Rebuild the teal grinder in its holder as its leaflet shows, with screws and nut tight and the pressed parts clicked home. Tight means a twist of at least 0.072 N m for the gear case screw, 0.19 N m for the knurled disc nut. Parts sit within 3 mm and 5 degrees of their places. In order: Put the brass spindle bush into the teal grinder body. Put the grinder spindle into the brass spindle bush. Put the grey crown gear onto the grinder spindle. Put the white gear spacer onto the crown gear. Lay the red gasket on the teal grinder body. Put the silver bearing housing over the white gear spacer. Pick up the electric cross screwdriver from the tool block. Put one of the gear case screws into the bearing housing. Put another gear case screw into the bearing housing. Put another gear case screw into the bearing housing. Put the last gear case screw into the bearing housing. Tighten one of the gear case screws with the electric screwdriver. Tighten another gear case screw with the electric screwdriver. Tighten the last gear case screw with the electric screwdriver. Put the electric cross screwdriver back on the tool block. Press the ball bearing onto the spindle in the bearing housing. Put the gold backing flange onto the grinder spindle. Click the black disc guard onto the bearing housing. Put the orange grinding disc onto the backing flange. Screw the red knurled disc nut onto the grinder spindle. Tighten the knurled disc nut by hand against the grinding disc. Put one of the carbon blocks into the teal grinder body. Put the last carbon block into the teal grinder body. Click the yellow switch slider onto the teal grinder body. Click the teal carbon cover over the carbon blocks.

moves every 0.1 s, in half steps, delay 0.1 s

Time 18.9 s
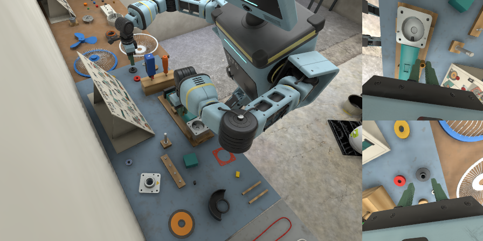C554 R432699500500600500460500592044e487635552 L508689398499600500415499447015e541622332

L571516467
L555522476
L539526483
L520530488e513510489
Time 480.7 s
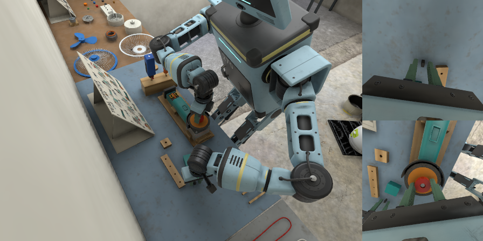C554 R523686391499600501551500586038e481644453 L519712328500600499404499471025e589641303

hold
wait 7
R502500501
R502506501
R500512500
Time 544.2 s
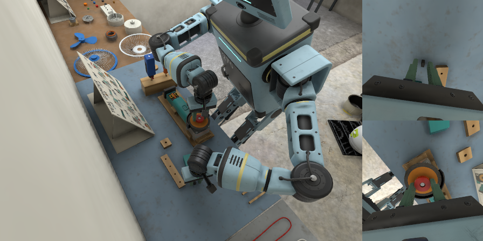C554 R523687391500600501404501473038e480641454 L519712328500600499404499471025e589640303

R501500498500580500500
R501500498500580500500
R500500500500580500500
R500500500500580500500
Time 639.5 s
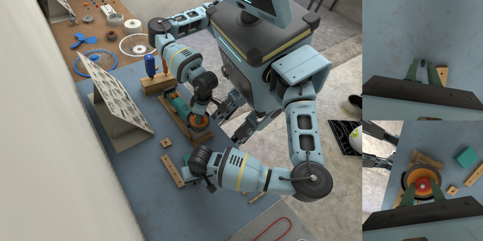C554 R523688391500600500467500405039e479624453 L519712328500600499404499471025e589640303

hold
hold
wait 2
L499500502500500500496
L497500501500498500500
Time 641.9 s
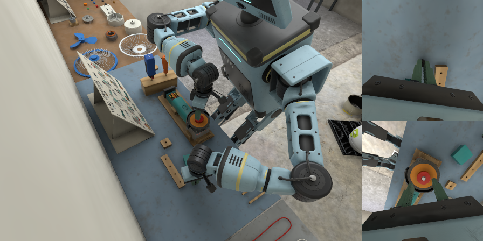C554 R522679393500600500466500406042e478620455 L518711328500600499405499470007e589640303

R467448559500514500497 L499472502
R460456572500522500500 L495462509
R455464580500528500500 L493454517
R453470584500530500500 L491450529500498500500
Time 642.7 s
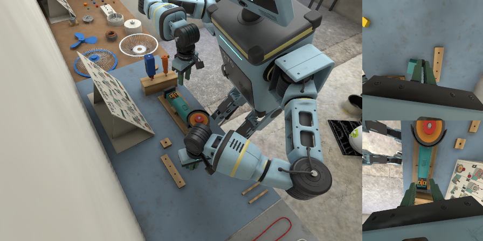C554 R504661425500600500435499424035e467609489 L515693338500600499405499469007e585635303

R455470585502530501496 L481450567500496500500
R458472584502530501500 L478462572500494500500
R459478585500530500500 L476472576500494500500
R463484587500528500500 L478482580500494500500
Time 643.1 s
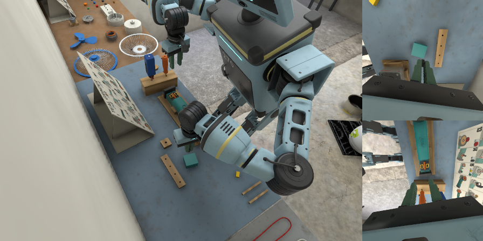C554 R495655443499600499420499441031e467608512 L510684353500600499406500466007e573634306

R465490591503526499500e530504606 L479486582502494501500e431498525
R467494592503524499500 L480490585502494501500
R470496595500524500503 L480492585500492500500
R470496595500524500500 L479490587500492500500
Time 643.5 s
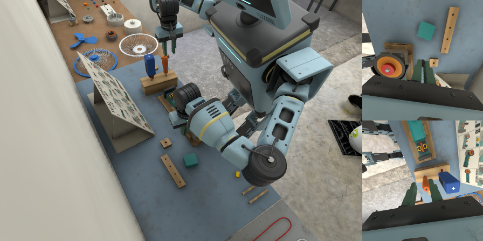C554 R487653463500600500410500457031e473610535 L506681371500600500408499461007e558634312

R470506595500522500494 L480496585500494500500
R470518591502522501500e564526586 L480496585500494500500
R472530583502522501500 L481498583500494500500
R475548573502518501500 L485502579502494501500
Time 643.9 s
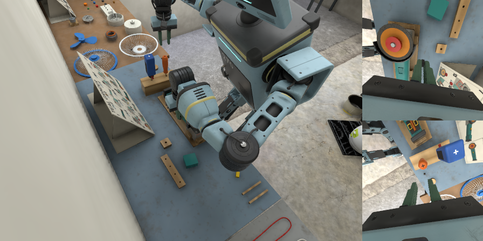C554 R481655483499600499404499473028e486616556 L501680389500600499410499456007e543634322

R479564562500516500500 L491506573502494501500
R484574541500512500500 L494508568500496500500
R486584524502508501500 L495512566500496500500
R493592508 L496516564
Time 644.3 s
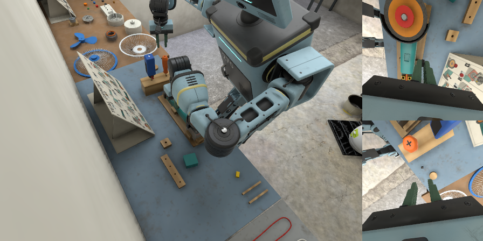C554 R477670494500600500401500484028e498622568 L500681405500600499412500453007e532635334

R499594497 L494518563500496500500
R501592494 L496516564
R501586494 L497514563502498501500
R502572497 L499514564502498501500
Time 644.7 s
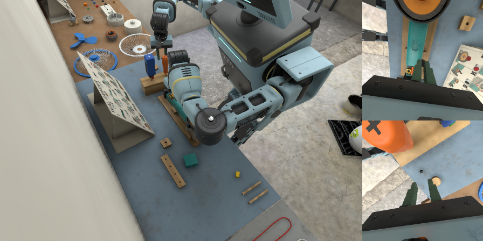C554 R476690494500600500401500485028e498627568 L499684419500600499413500451007e525637346

R501560498e492506493 L496516564500496500500
R501546498 L494514563500496500500
R501534498 L494514561
R501522498 L498518549500498500500
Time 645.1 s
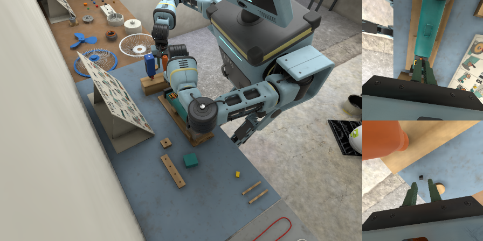C554 R476702494499600500401500485028e496629566 L498688433500600499414500449007e520638358

R500512500 L498518536
R500506500 L499520522502498501500
L498520512
L500520504
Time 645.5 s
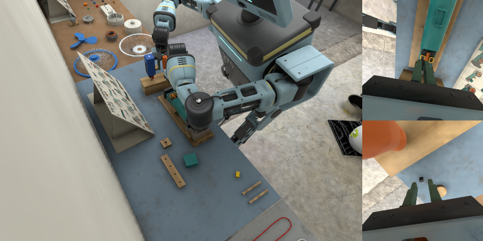C554 R476705494499600500401499485028e495630566 L497692440500600500415500447007e518641366

L502518501
L500512500
L498506499
hold
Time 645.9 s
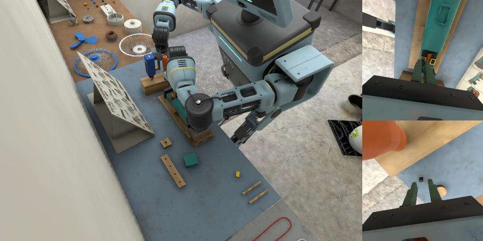C554 R476705494499600500401499485028e495630566 L497695440500600500415500447007e518643366

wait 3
R502502501
R502504501
R503508502498502499500
R503508502
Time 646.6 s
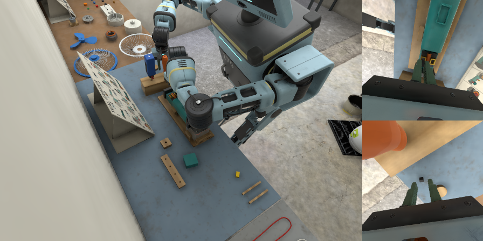C554 R477705494499600500401499485028e495630566 L497695440500600500415500447007e518643366

R503508502
R502508501
R502510501 L500502500
R501510503 L501504498
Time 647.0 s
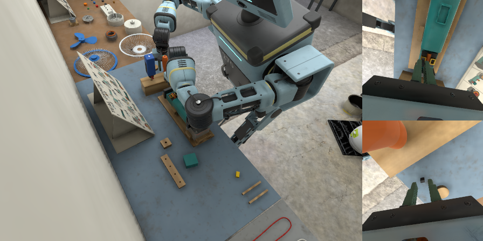C554 R477707494500600499401500486028e496631566 L497695440500600500415500447007e518643366

R499512502 L502506497
R500510500 L502506497
R500510500 L501506498
R500510500 L501508498
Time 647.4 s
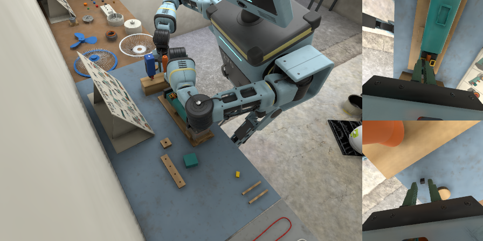C554 R477710494500600499401500486028e496631566 L497696439500600500415500447007e519643365

R500510500 L501508498
R500500500 L500500500
hold
R500496500
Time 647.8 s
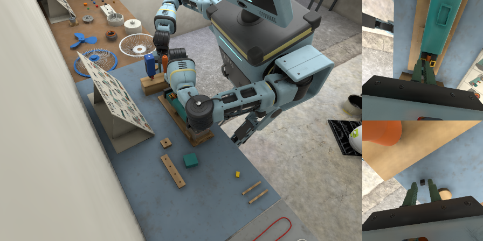C554 R477711494500600499401500486028e496632566 L497697439500600500415500447007e519644365

hold
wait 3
R500502500
R501504498 L498498499
R501506498501500498500 L497498501
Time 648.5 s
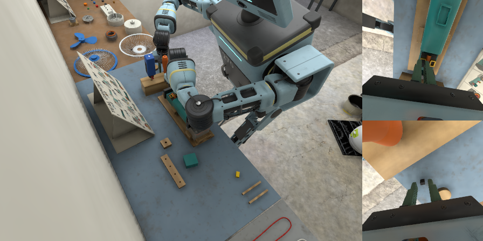C554 R477711494500600499401500486028e496632566 L497697439500600500415500447007e519644365

R501506498 L496498503
R500506500
R500504500 L499500502
R500502500 L500502500
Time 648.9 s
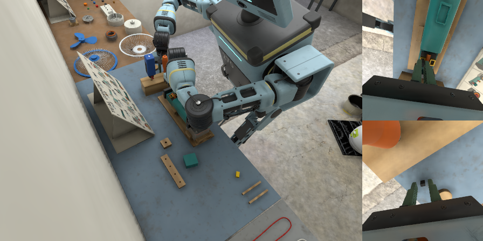C554 R478712494500600500401500486028e495632565 L497696440500600500415500447007e519643366

L500504500
L500506500
L500508500
L500508500
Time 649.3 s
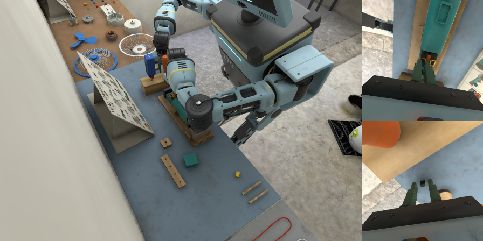C554 R478712494500600500401500486028e495632565 L497697440500600500415500447007e519644366

L500500500
hold
hold
hold
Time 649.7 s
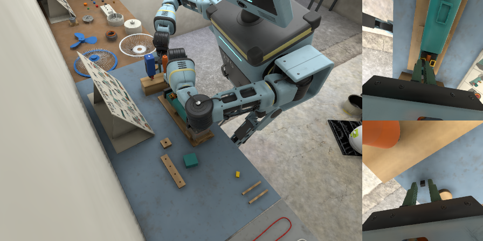C554 R478712494500600500401500486028e495632565 L497697440500600500415500447007e519644366

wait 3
L500502500
L500504500
L500506500
L500508500
L500508500
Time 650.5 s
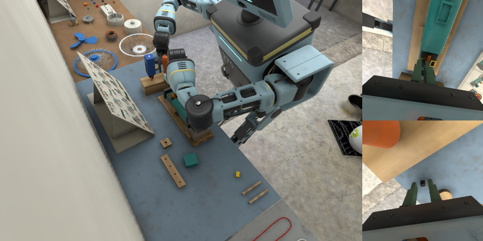C554 R478712494500600500401500486028e495632565 L497698440500600500415500447007e519644366

L500506500
L500506500
L500508500
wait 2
L500506500
hold
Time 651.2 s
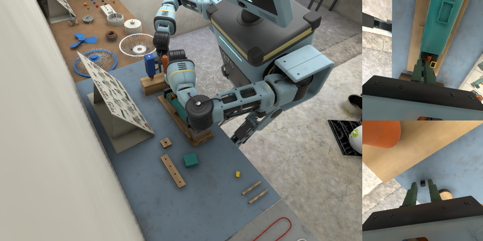C554 R478712494500600500401500486028e495632565 L497699440500600500415500447007e519645366

L498506499
L499506502
L501506503
L502506501
L503506499
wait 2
L502506497
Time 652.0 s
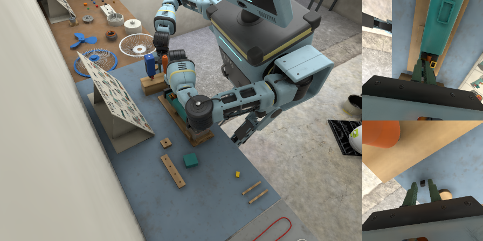C554 R478712494500600500401500486028e495632565 L497699440499600500415499447007e519645366

L500506496
L499506497
L497506498
hold
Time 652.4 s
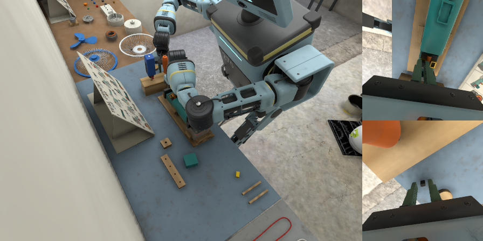C554 R478712494500600500401500486028e495632565 L497699440500600500415500448007e519645365

L496508500
L496506503
hold
L496506503
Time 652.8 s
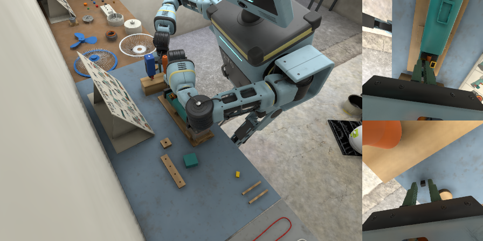C554 R478712494500600500401500486028e495632565 L497699440500600500415500447007e519645366

L498506503
L500506504
hold
L503506504
L503506502
hold
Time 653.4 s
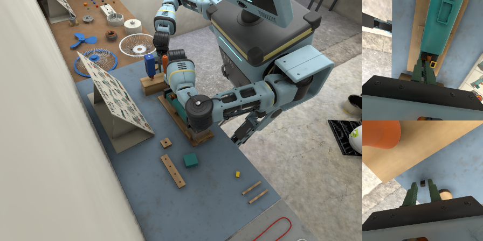C554 R478712494500600500401500486028e495632565 L497699440500600499415499447007e519645366

L503506502
L504506500
L504506497
L501506498
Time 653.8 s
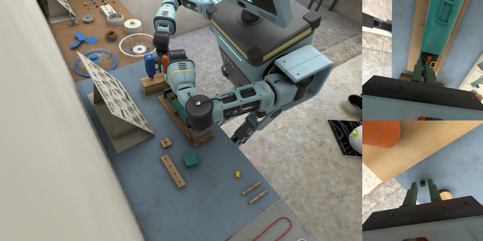C554 R478712494500600500401500486028e495632565 L497699440499600500415499447007e519645366

L499506497
hold
L497508498
hold
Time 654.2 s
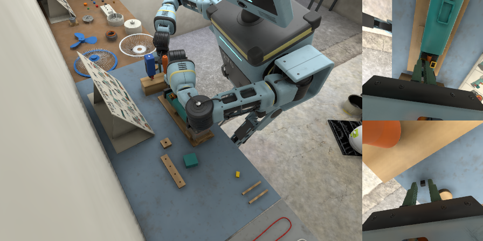C554 R478712494500600500401500486028e495632565 L497699440500600500415500448007e519645366

L498506499
L497506501
hold
L498506499
hold
L500506500
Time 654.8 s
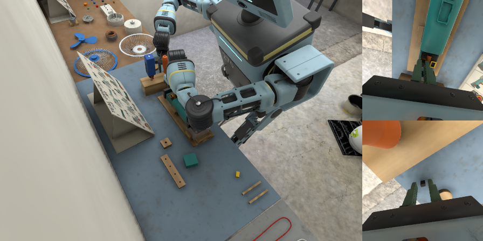C554 R478712494500600500401500486028e495632565 L497699440500600500415500447007e519645366

L500506500500504500500
L498506499
L500506500500498500500
L500506500499492502500
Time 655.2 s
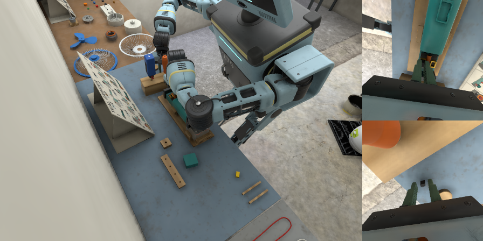C554 R478712494500600500401500486028e495632565 L497699440500600500414500449007e519645366

L501508498
L501506498500502500500
L500506500500506500500
L498506499500506500500
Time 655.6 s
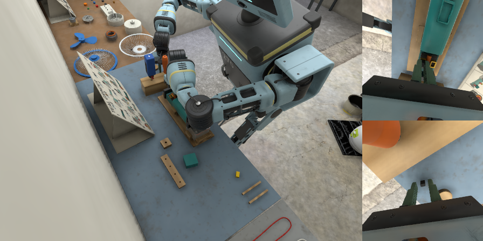C554 R478712494500600500401500486028e495632565 L497699440499600500415499447007e519645366

L499508497500500500500
L500506500500494500500
L498506499500494500500
L498508499500500500500
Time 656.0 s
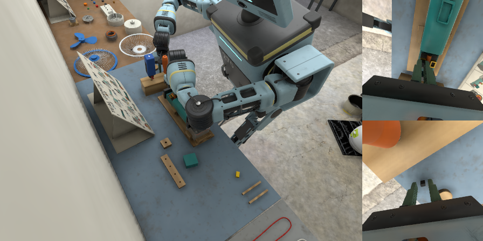C554 R478712494500600500401500486028e495632565 L497699440499600500415499447007e519645366

L500506500500504500500
L499506502500506500500
L499506502500502500500
L502508501500494500500
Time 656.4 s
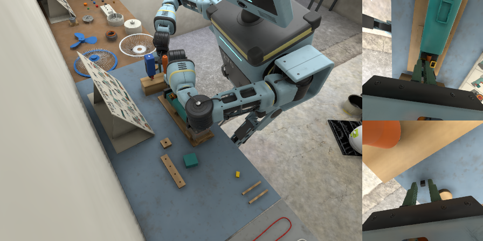C554 R478712494500600500401500486028e495632565 L497699440500600500414500449007e519645366

L502506501500492500500
L502506501500498500500
L502506501500506500500
L503506499500508500500
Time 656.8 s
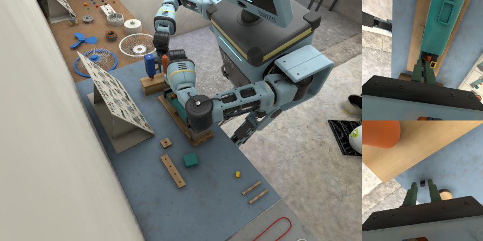C554 R478712494500600500401500486028e495632565 L497699440499600499415499447007e519645366

hold
L501508498501496498500
L501506498501492498500
L502506497
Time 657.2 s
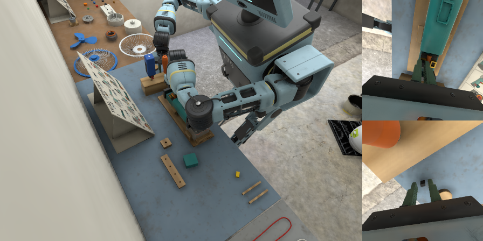C554 R478712494500600500401500486028e495632565 L497699440499600500415500447007e519645366

L499508497500502500500
L499508497498506499500
L497506498
L497506498500498500500
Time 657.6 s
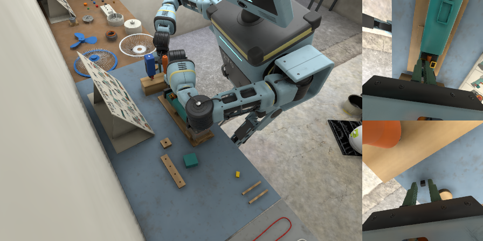C554 R478712494500600500401500486028e495632565 L497699440500600500414500449007e519645366

L497506501500494500500
L497508501
L497506501500500500500
L498506503499506502500
